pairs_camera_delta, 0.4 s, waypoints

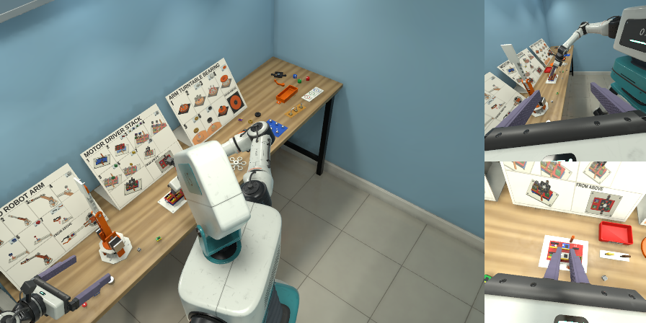R -290 123 1743, -35 37 86, 63 -58 51, 19. L -451 318 1167, 47 -31 83, 88 29 -39, 128. Base. Camera 1403, -4 -69 -72

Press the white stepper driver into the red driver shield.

R: position x=+0 y=+4 z=+3 grip=-9 | L: position x=+0 y=+1 z=+0
